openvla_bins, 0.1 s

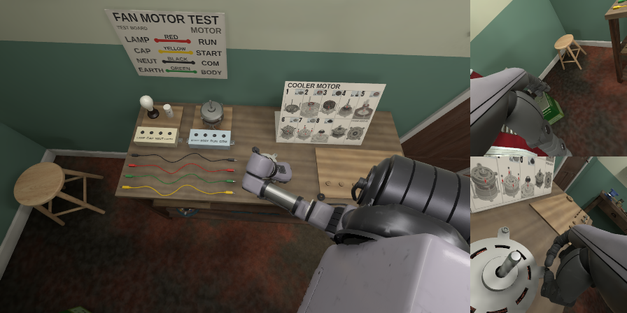R 181 81 926, 0 42 91, 98 -16 8, 0, tips 14 35 109, 22 55 109, 5 45 62, -12 42 56, -28 40 51. L -314 637 536, 0 42 91, 91 38 -18, 96, tips 15 12 123, 26 -105 124, 5 -106 125, -16 -106 122, -40 -102 103. Base. Head -57 65. Camera 953, 0 -42 -91

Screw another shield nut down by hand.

128 127 128 127 110 88 17 129 126 128 129 131 128 128 127 131 128 128 130 128 128 130 128 128 128 128 128 128 255 128 128 128 128 128 128 128 128 128 128 128 128 128 128 128 128 128 128 128 128
